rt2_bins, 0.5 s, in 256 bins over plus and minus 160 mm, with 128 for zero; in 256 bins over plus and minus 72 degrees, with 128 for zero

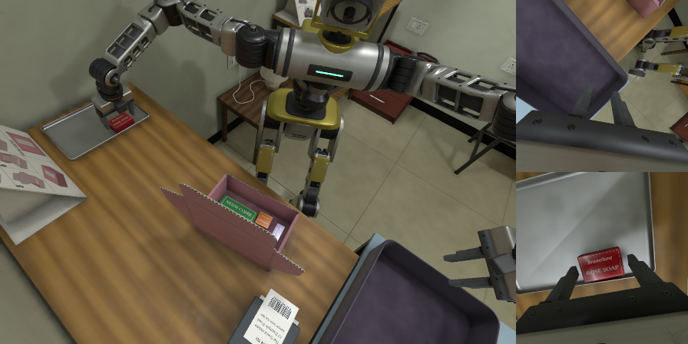R 140 -657 817, -11 -18 -98, -87 50 0, 89. L 563 267 1025, -11 -21 -97, -99 -1 11, 35. Base. Camera 750 -150 1500, -58 1 -82, -14 98 11

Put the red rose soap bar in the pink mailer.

0 128 128 117 128 128 128 48 128 128 128 128 128 128 174 128 128 128
